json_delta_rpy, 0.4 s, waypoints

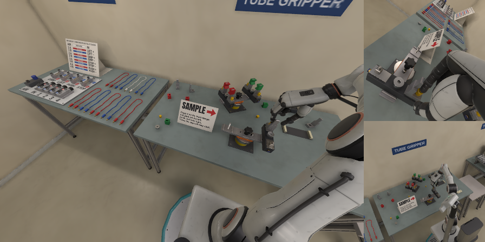R 574 -122 176, -1 0 -100, 0 100 0, 11, tips 22 43 177, 22 89 178, 9 62 105, -14 57 94, -30 56 85. Base. Camera 13 185 644, 61 25 -76, 38 -93 0

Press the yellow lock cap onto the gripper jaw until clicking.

{"arm": {"position": {"x": -1.0, "y": -1.6, "z": -9.8}, "rotation": {"roll": -0.4, "pitch": 0.1, "yaw": 0.0}, "thumb": {"thumb_x": -0.2, "thumb_y": -0.4, "thumb_z": -0.1}, "index": {"index_x": -0.4, "index_y": 1.4, "index_z": 0.3}, "middle": {"middle_x": 0.0, "middle_y": 0.1, "middle_z": -0.5}, "ring": {"ring_x": -0.1, "ring_y": 0.0, "ring_z": 0.1}, "little": {"little_x": -0.5, "little_y": 0.1, "little_z": -0.7}}, "base": {"forward": 0.0, "left": -0.2, "turn_left": 0.0}}
